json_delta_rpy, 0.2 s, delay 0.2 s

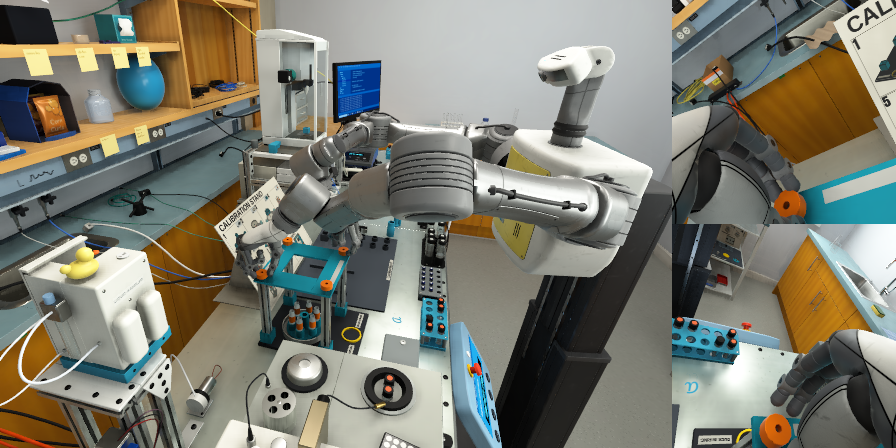R 544 13 244, -4 -1 -100, -74 67 3, 40, tips 14 23 134, 26 79 136, 7 79 135, -11 43 71. L 732 134 234, 0 -1 -100, -100 -5 0, 19, tips 16 -33 134, 25 -67 135, 6 -69 135, -11 -47 60. Base. Camera 527 830 731, 4 -89 -46, -100 -6 3

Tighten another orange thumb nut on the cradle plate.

{"right": {"position": {"x": 0.2, "y": -0.3, "z": -2.9}, "grip": 0.30, "thumb": {"thumb_x": 1.0, "thumb_y": 5.4, "thumb_z": -0.2}, "index": {"index_x": 0.0, "index_y": -6.0, "index_z": 0.0}, "middle": {"middle_x": 0.0, "middle_y": -6.0, "middle_z": 0.0}}, "left": {"position": {"x": 0.2, "y": 0.5, "z": -0.1}, "rotation": {"roll": 0.0, "pitch": 0.0, "yaw": -5.4}, "grip": 0.03, "thumb": {"thumb_x": 3.0, "thumb_y": -18.0, "thumb_z": -9.0}, "index": {"index_x": -1.5, "index_y": 8.9, "index_z": -3.5}, "middle": {"middle_x": 0.0, "middle_y": 8.8, "middle_z": -5.0}, "ring": {"ring_x": 0.0, "ring_y": 1.1, "ring_z": 1.0}}}
